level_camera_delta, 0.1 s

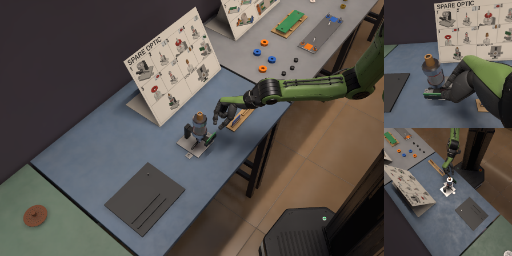R 94 1023 803, -42 80 -43, -62 9 78, 4, tips 15 33 125, 15 60 126, 6 43 74, -10 40 66. Base. Camera 1157, 0 79 61, 100 0 0

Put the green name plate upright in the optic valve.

R501499501500500500501t500500500i500501500m500500500r500500500 B500500500
